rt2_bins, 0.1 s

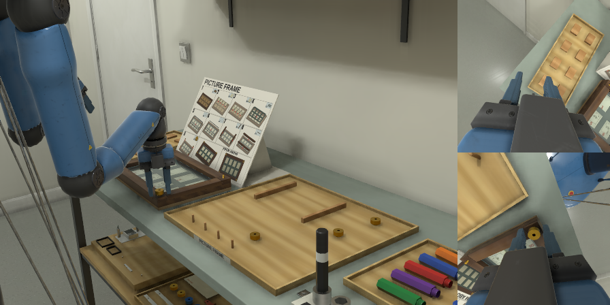R 382 -16 906, 1 0 -100, -95 33 -1, 38. L 393 576 1034, 49 29 -82, 51 -86 0, 46. Base. Camera -209 -1311 1470, 51 80 -31, 83 -55 -5

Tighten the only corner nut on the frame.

0 128 128 128 128 128 151 153 128 128 128 128 128 128 130 128 128 128
